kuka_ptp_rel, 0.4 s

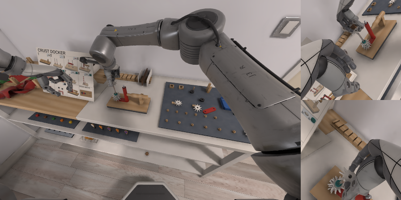R joints 108 11 -90 61 -95 66 -104, 635 220 155, -11 8 -99, 99 3 -11, 15, tips 15 25 124, 18 65 126, 7 49 67, -11 47 60. L joints 117 107 -126 108 -55 43 145, 511 407 203, 0 0 -100, -78 62 0, 30, tips 15 -28 135, 26 -74 136, 7 -74 135, -11 -44 71. Torso joints 631. Base. Head 0 46. Camera 136 4 531, 70 0 -72, 0 -100 0

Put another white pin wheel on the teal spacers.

R: PTP_REL {A1 -0.29, A2 -0.01, A3 -0.25, A4 0.39, A5 -0.34, A6 -0.30, A7 0.46}
R: GRIP(0.3)
L: GRIP(29.8)
